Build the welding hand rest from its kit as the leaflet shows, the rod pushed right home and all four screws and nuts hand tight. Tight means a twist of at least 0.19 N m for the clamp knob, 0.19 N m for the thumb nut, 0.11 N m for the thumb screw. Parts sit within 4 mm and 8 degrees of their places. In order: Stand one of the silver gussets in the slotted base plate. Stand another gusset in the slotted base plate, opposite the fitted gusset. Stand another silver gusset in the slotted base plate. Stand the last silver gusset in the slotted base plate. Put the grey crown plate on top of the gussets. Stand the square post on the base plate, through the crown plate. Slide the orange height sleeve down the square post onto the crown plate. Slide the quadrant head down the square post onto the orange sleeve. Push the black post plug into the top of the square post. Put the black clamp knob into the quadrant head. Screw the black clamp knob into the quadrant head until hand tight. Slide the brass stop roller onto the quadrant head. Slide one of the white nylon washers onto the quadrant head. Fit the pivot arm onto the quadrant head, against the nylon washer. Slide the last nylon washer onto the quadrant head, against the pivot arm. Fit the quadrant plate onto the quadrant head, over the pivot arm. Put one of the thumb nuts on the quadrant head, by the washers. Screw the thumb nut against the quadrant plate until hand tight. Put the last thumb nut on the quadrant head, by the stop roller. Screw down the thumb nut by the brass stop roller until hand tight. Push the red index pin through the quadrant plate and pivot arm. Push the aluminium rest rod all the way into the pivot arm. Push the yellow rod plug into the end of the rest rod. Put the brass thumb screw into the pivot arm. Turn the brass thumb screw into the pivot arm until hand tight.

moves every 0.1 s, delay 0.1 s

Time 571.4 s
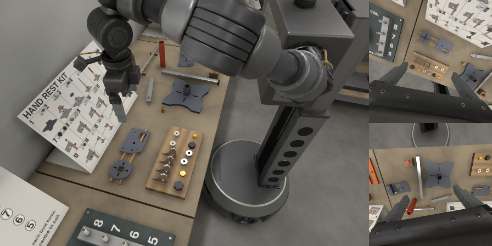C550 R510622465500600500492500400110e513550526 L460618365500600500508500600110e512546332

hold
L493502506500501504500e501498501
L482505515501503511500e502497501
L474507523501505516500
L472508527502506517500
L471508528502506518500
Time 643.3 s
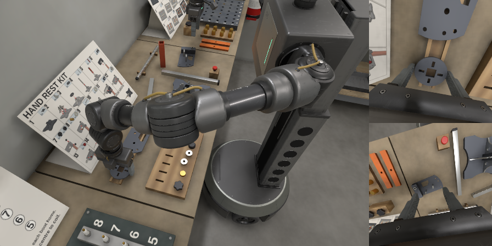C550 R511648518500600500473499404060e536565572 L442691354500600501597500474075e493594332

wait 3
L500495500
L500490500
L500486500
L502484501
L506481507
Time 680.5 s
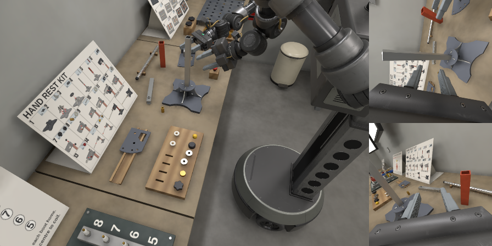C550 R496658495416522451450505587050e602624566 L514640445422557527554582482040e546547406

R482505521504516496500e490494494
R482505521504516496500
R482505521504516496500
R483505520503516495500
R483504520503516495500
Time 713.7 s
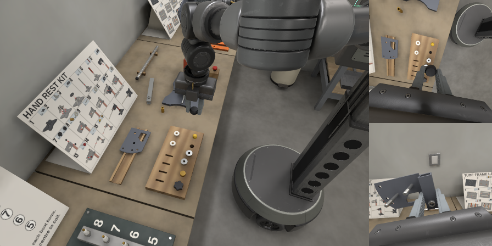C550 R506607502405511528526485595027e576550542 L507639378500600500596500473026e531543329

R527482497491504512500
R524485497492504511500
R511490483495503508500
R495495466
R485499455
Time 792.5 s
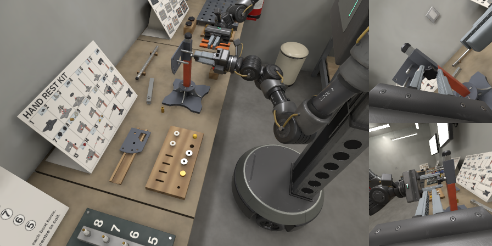C550 R526636467467500406406500533010e602601556 L509636451405500533514590541031e588649370

hold
hold
L499501500483500506500
L499501500464500512500
L499501500453500516500e487496498
L499501500454500516500
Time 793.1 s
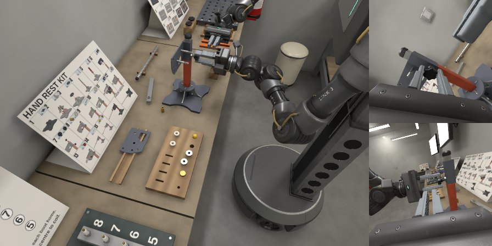C550 R526636467467500406406500533010e602601556 L509636451406500533506598519031e587648370

L499501500469500511500
L500501500486500505500
hold
hold
hold
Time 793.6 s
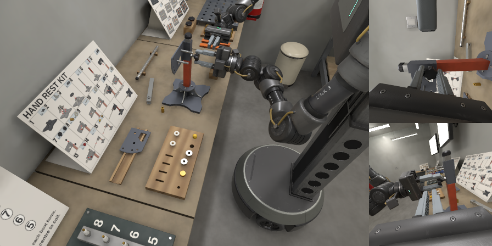C550 R526636467467500406406500533010e602601556 L509636451406500533491596475031e583647369

L499501500482500506500
L499501500464500512500e489496499
L499500500453500516500
L499500500454500516500
L500500500469500511500e499500500
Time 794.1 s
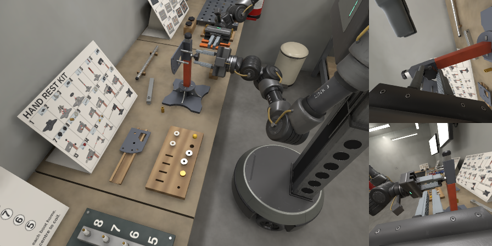C550 R526636467467500406406500533010e602601556 L509637451405500533480578441031e580646369

L500500500
hold
hold
hold
L500500500500500500513
hold
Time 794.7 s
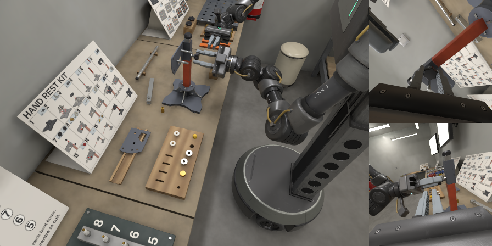C550 R525636467467500406406500533010e602601556 L509637451405500533473557423031e580646369

hold
hold
hold
hold
L500499500520500493500
L500499500539500486500
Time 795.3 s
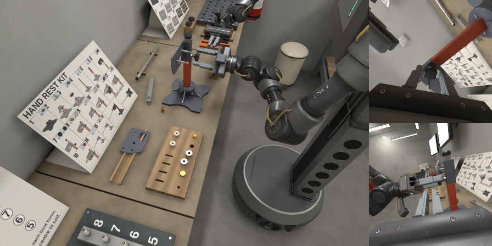C550 R525636467467500406406500533010e602601556 L509637451405500533474559423044e580646369

L500500500551500482500
L501500500552500482500e512504501
L501500500553500482500
L501500500552500482500
L500500499552500482500
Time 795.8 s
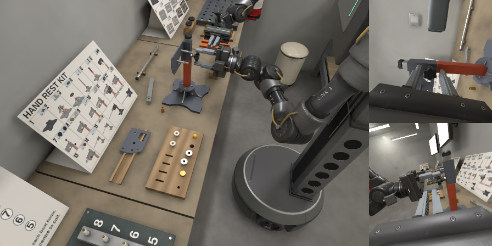C550 R525636467467500406406500533010e602601556 L509637451405500533498600495044e586648370

L500500499553500482500e512503503
L500499499552500482500
L500500500552500482500
L500500500553500481500
L500500500553500482500
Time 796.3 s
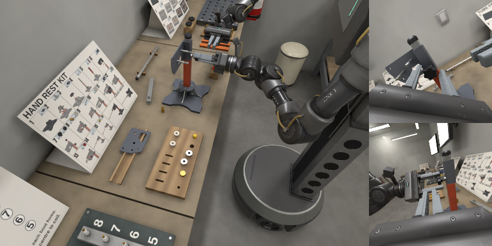C550 R525637467467500406406500533010e602601556 L509636451405500532525563573044e593650371

L500499499552500482500e512503503
L500499499552500482500
L499500499552500482500
L499500500553500482500
L500500500553501482500
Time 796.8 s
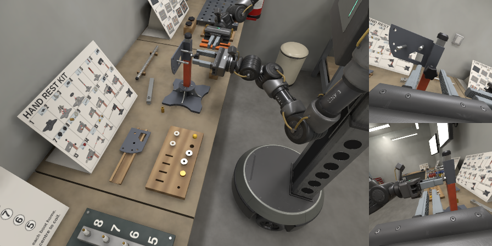C550 R525637467467500406406500533010e602601556 L508636451405500532531476592044e600651374

L500500500553501482500e513501505
L501501499553500482500
L500501499553500482500
L501501499552500482500e515501508
L500499500552500482500
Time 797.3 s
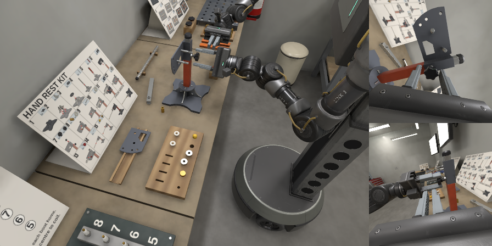C550 R525637467467500406406500533010e602601556 L508637451405500532512407536044e608652378

L500500500552500482500
L500500500552500482500
L500500500552500482500e514499509
L500500500553500482500
L500500500553500482500e511498508
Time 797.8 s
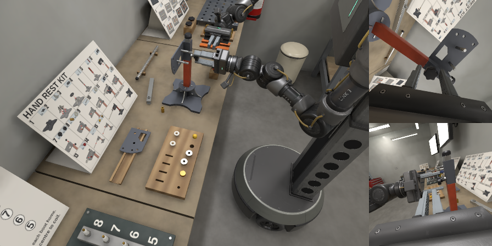C550 R525636467467500406406500533010e602601556 L508636451405500532483414451044e615652383

L501501500550501483500e504499502
L501500500533501488500
L500500499515500495500
L500500500
hold
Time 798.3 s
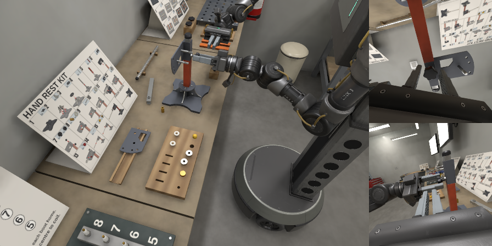C550 R525637467467500406406500533010e602601556 L508637451405500533470458414044e617651385

hold
L500500500499500500497
hold
L500499499500500500500
L500500500500500500497
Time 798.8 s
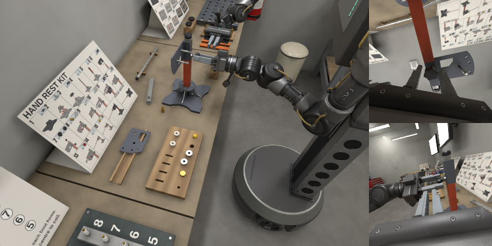C550 R525637467467500406406500533010e602601556 L508637451405500532471458414041e617651385

L500500500
L500500500500500500497
hold
L500500500500500500497
hold
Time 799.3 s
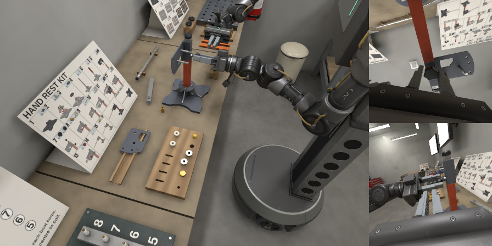C550 R525637467467500406406500533010e602601556 L508637451405500532471458414032e617651385

L500500500500500500497
hold
L500500500500500500497
L501500500500500500497
L501500500500500500497
hold
L500500500500500500497
hold
L500500500497500501500
L500500500480500507500e492502492
L500500499461500513500
L500500499449500518500
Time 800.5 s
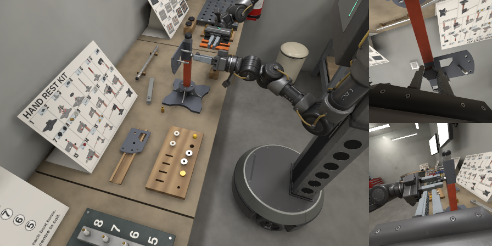C550 R525637467467500406406500533010e602601556 L508637451405500532472450418031e617651385

L500500500450500517500
L500500500466500512500
L500500500485500505500
hold
hold
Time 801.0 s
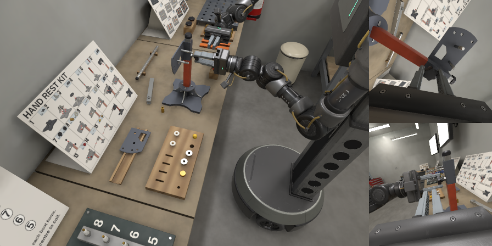C550 R525636467467500406406500533010e602601556 L508636451405500532489407466031e612652381

L500500500480500507500e490500493
L500500500460500514500
L500500500447500518500
L500500500449500517500
L500501500466500511500
